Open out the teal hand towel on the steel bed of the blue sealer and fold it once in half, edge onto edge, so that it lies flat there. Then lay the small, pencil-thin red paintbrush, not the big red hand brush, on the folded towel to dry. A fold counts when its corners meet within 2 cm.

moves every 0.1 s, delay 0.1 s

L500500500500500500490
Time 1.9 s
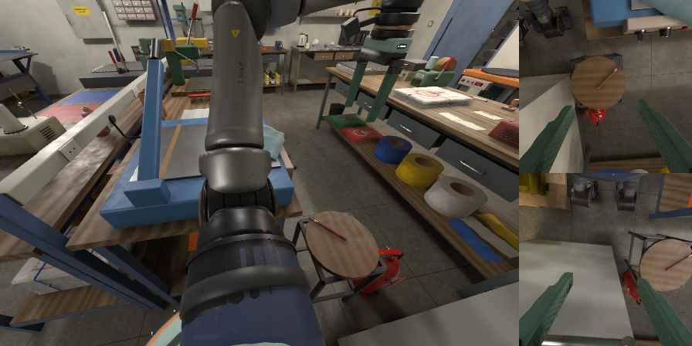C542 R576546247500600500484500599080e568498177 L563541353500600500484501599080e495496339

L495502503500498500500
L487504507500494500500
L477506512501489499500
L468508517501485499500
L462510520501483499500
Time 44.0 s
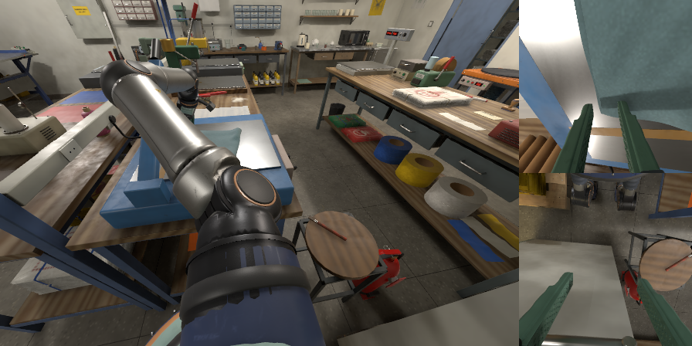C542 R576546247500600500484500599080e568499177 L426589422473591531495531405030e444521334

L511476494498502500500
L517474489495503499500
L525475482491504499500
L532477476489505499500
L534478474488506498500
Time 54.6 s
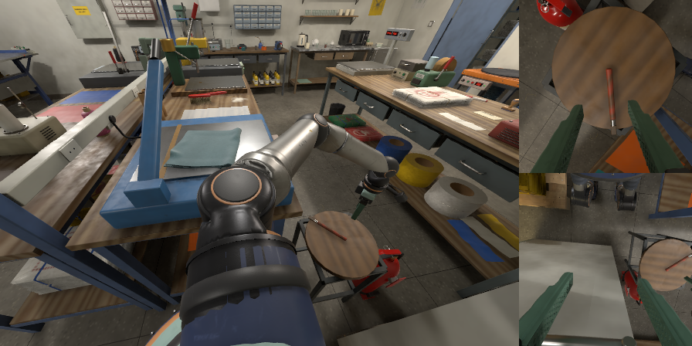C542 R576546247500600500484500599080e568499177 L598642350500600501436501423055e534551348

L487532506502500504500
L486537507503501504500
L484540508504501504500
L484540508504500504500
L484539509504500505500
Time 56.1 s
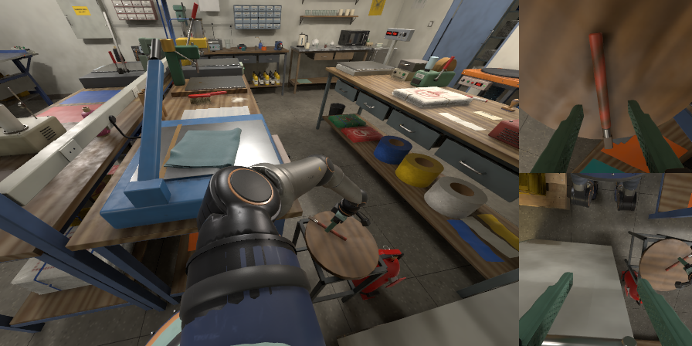C542 R576546247500600500484500599080e568499177 L584679358487599510436499424055e540574336

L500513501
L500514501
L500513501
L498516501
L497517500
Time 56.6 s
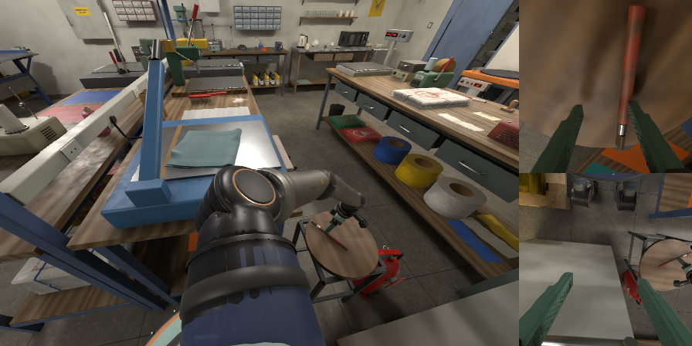C542 R576546247501600500484500599080e569499178 L586683360487599510436499423055e542581331

hold
hold
L496505498
L496494498502501500500e495478522
L499487495502503499500
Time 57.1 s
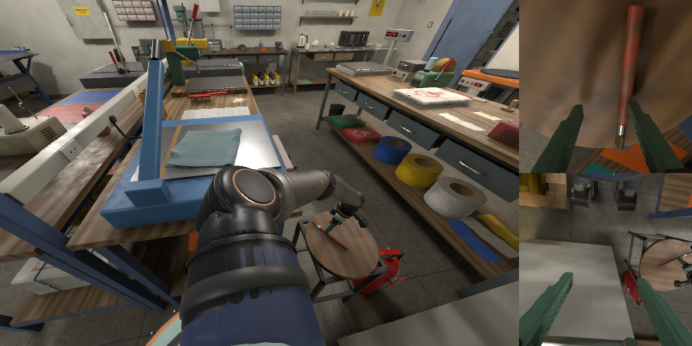C542 R576546247500600500485500599080e568499177 L584683359486599509435497424055e542581330

L501482490502505499500
L501486484501507500500
L500493482500508500500
L501498484500507500500
L501500489500504500500
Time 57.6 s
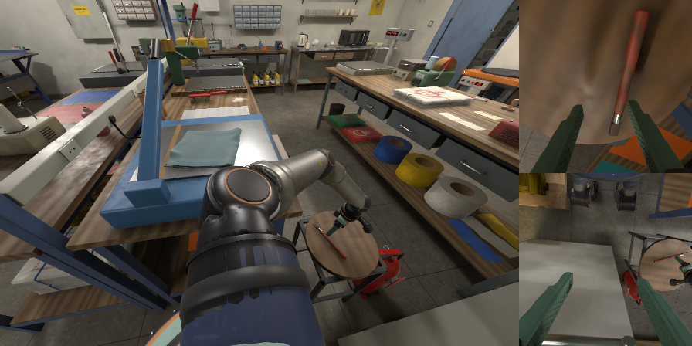C542 R576546247500600500484500599080e568499177 L584677352488599512427499432055e540570338

L500501494
hold
hold
hold
L500501497500503500500
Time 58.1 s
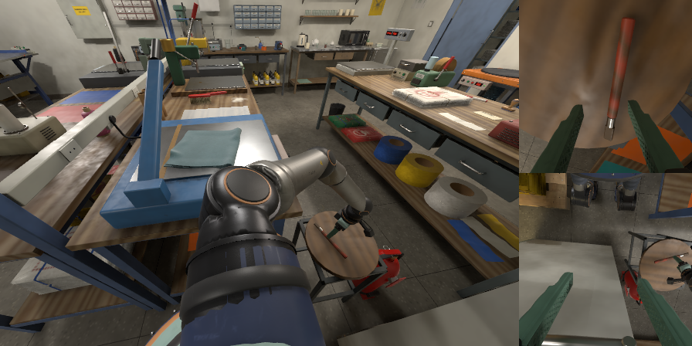C542 R576546247500600500484500599080e568499177 L584677350488599512426499433055e540569338

L499502494500507500500
L498503490500510500500
L498504489500511500500e497502502
L498505490499511500500
L498507492499509500500
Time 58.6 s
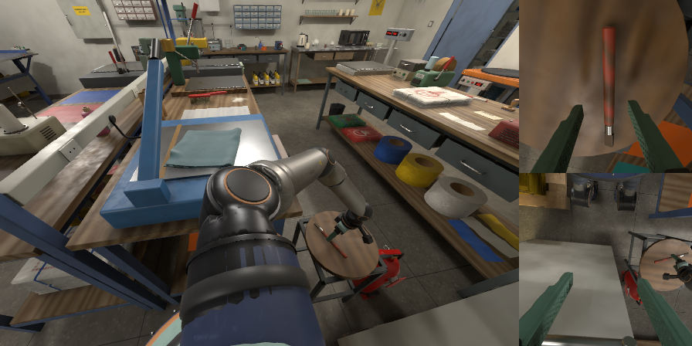C542 R576546247500600500485500599080e568498177 L584679345490598514416499445055e540569339

L499510494500505499500
L499513497
L499513500500500500500
L500511500
L500507499
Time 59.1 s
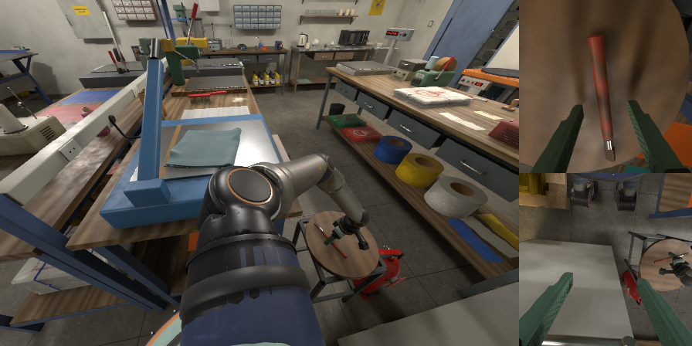C542 R576545247500600500484500599080e568499177 L583685343491599514413499451055e540573337

hold
hold
hold
L500500501500500500460
L500500501500500500460
L500500500500500500460
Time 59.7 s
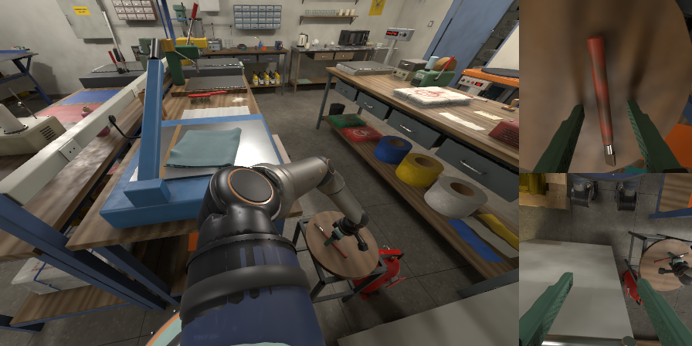C542 R576545247500600500484500599080e568499177 L583686343491599514413499451048e540574336

L500500500500500500460
L500500500500500500465
hold
hold
hold
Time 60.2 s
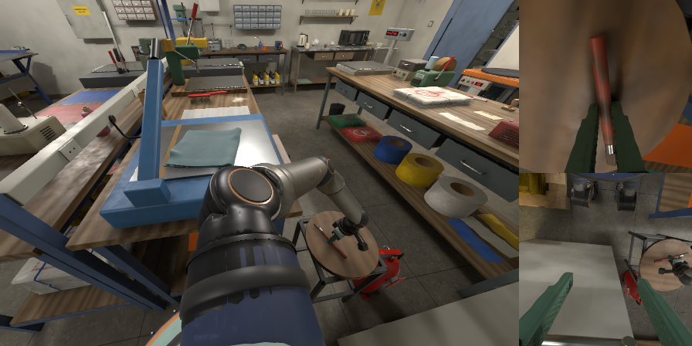C542 R576545247500600500484500599080e568499177 L583686343491599514413499451015e540574336

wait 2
L500488500
L500475500
L500461501e493470518
L499453503
L497449510501502500500
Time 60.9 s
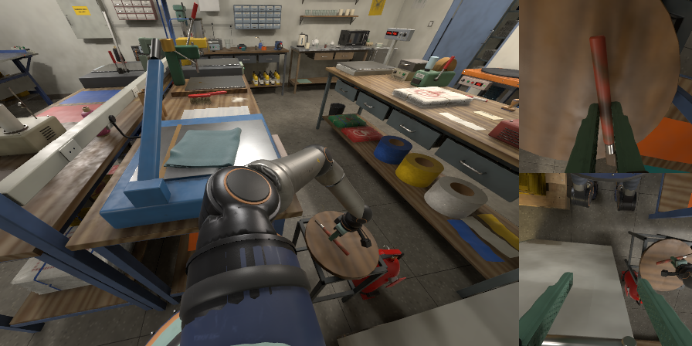C542 R576546247500600500484500599080e568499177 L583676344492599514413500451015e538566341

L495449518502504500500e474474522
L493452526503506499500e472478520
L492455533504507499500
L491457535505508499500
L491457535505508499500
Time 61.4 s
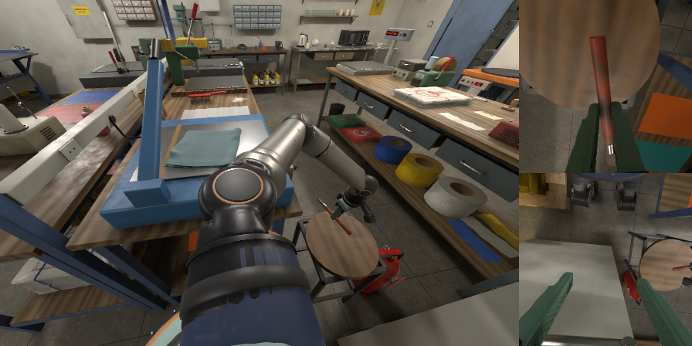C542 R576546247500600500485500599080e568499177 L580650354495598519409503459015e524552353

L491457535505508499500
L491457535505508499500
L491458535505508499500
L490457535504508499500
L490457535504507498500
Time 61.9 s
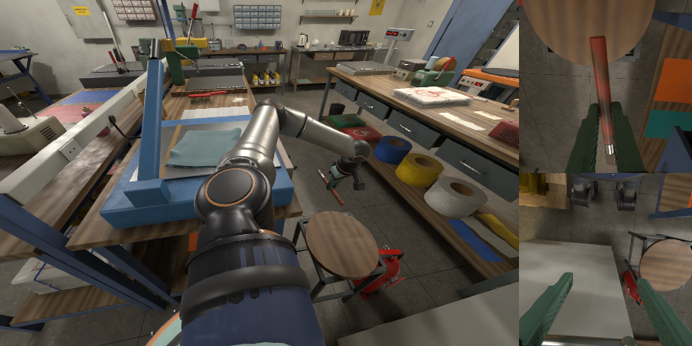C542 R576546247500600500484500599080e568499177 L575626373501596528404509474015e507545358

L490457535505507498500
L489457534505508499500
L486457534505508499500
L480459531506509499500
L473460529506508499500
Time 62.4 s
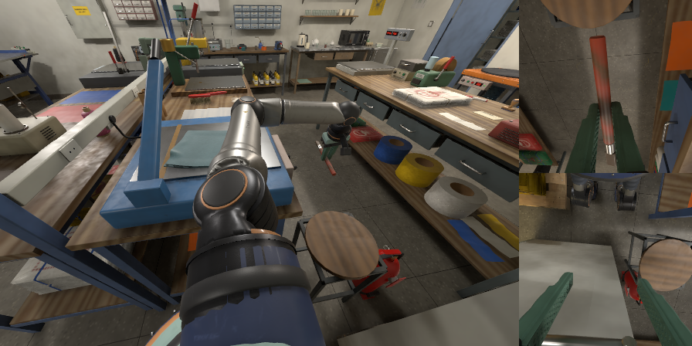C542 R576546247500600500484500599080e568499177 L568603392509594534401513489015e493545359

L466464524504504499500
L459468520501500499500
L453474514498494500500e477514494
L448479509496488502500e482514495
L446485503496486502500e482515494
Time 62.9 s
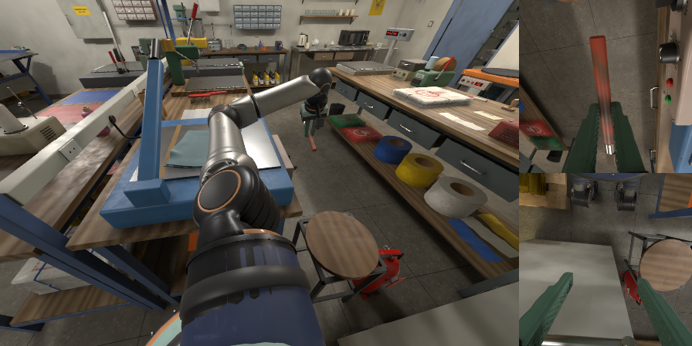C542 R576546247500600500484500599080e568499177 L549584404513592537401516494015e477550357

L445490499496487502500
L444493495496487502500
L443496493495488502500e472505488
L443497493495488502500e467498485
L443496493496488502500e466493483
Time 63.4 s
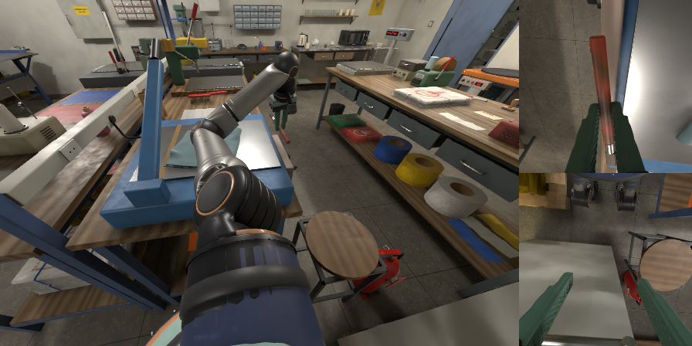C542 R576546247500600500484500599080e568499177 L519579403502595531405512470015e464558352

L444496493496488501500e465490480
L445496493496489501500e467486479
L445496493496489502500e468479477
L445496493495489502500e469474475
Re500499500 L445495492495489501500e472472473
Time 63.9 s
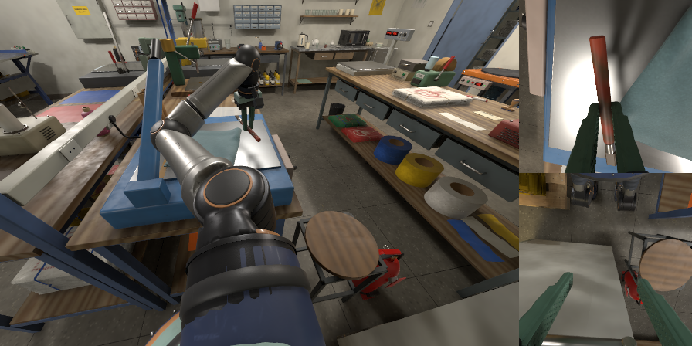C542 R576546247500600500485500599080e568499177 L488577399494597523414507450015e446551341

L444496492496488501500e476470472
L448497493496488501500e482475475
L451500494496488502500
L465512496497493501500
L478525497
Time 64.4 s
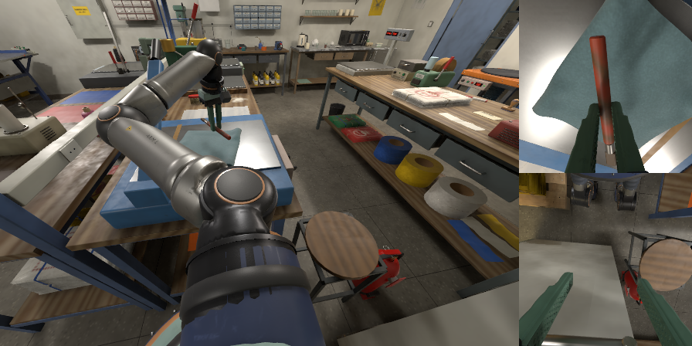C542 R576546247500600500484500599080e568499177 L459575395488598513427500432015e434538328

L490529499
L497527500
L500521500
L500514500
L500506500
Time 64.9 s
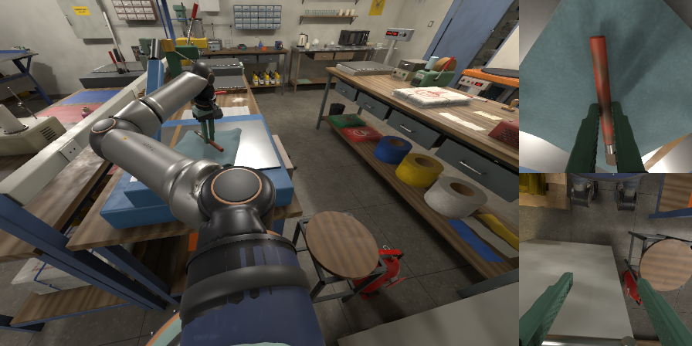C542 R576546247500600500484500599080e568499177 L453589395488599511428499430015e431544324

hold
hold
L500501500500500500524
L500502500
hold
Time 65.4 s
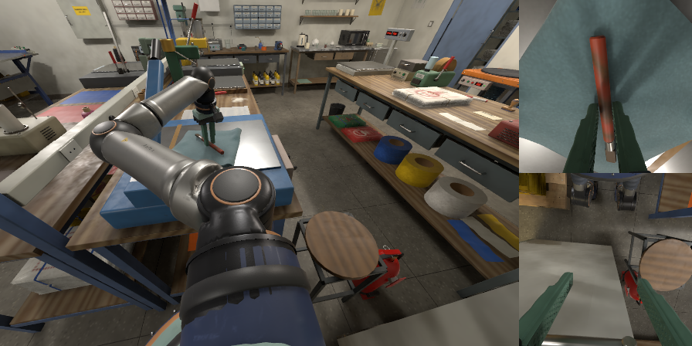C542 R576546247500600500484500599080e568499177 L453591395488599512428499430021e431544324

hold
L500499500
L500496500
L500488500
L502478500
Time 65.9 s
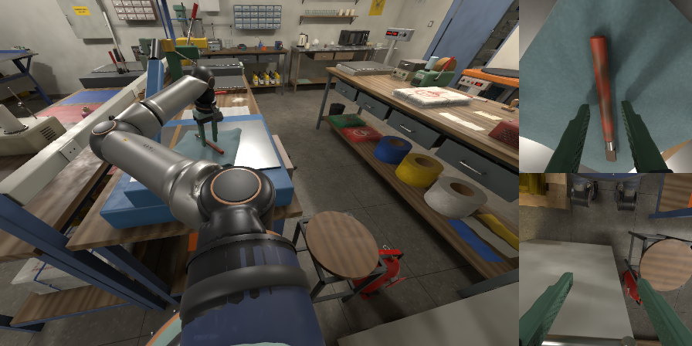C542 R576546247500600500484500599080e568499177 L453590395488599512428499430039e431544324

L508467501
L516461502
L528462503
L537465504e518473517
L539470504e520464513
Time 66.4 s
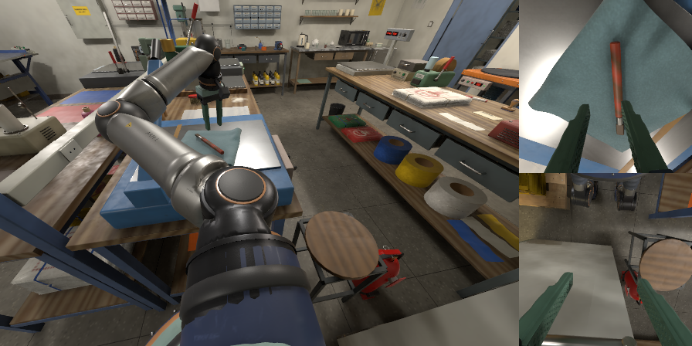C542 R576546247501600500484500599080e568499177 L462571396488599512428499431039e435537329

L535474504e520470512
L527480503e517478509
L517488502e511483504
L509493501e506489501
hold
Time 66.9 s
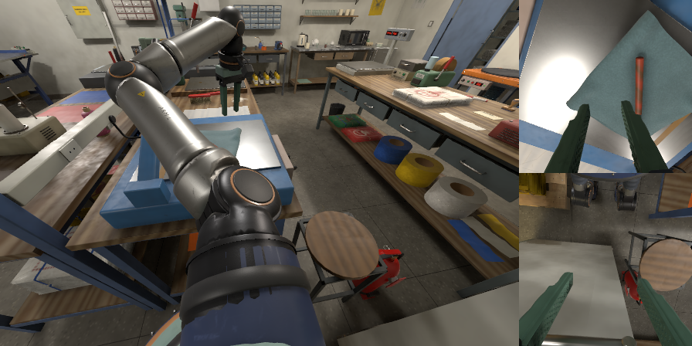C542 R576546247501600500484500599080e568499177 L477560397487598512428499430039e445522335

hold
hold
hold
L500500500
hold
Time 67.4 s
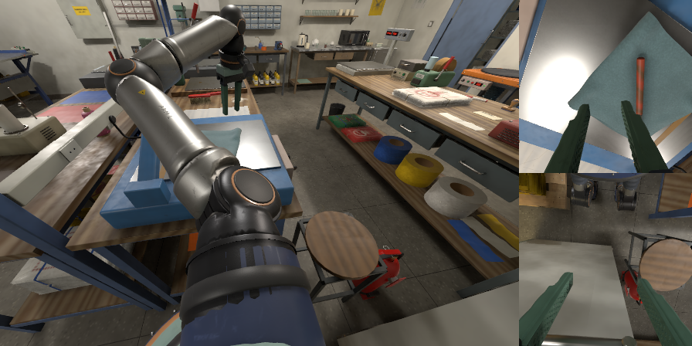C542 R576546247500600500484500599080e568499177 L477559397488599512428499430039e445521335

hold
hold
hold
hold
hold
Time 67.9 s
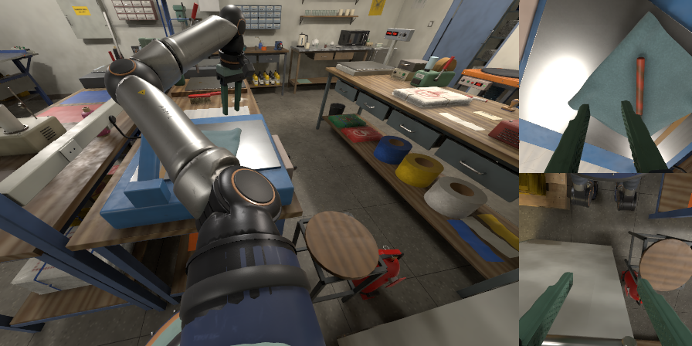C542 R576546247500600500484500599080e568499177 L477559397488599512428499430039e445521335

done
